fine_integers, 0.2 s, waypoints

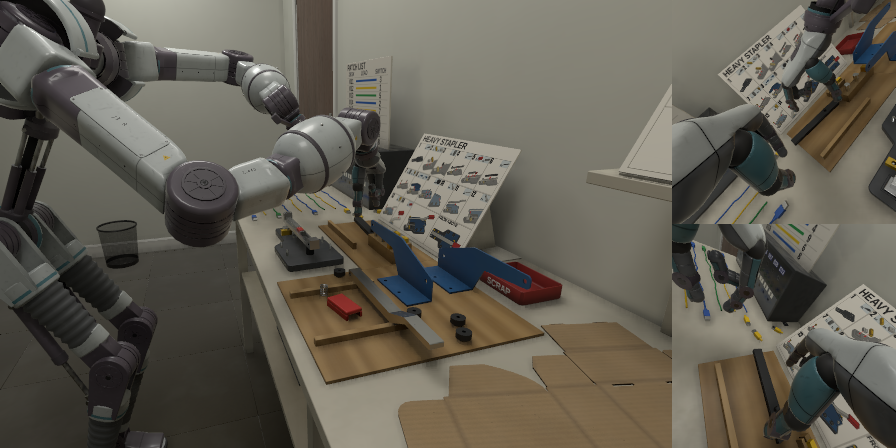R 783 -34 88, -1 0 -100, 61 80 -1, 68, tips 21 -2 153, 21 118 155, 9 55 93. L 668 108 135, 0 0 -100, -99 17 0, 13, tips 22 -35 154, 23 -81 155, 9 -54 93. Camera 534 -1143 385, 14 95 -30, 99 -14 0
78296,-3427,8797,-10021,-29687,53,6760,2140,-179,15339,2146,11786,15494,889,5457,9251,66783,10773,13502,-20200,23995,27,1263,2183,-3457,15360,2313,-8117,15522,885,-5402,9299

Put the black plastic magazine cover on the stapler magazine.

78456,-3143,8397,-12226,-28940,18,5413,2140,921,15339,2146,10786,15494,886,5424,9227,66758,10762,13522,-20197,23992,24,1310,2194,-3437,15364,2299,-8165,15520,883,-5407,9315
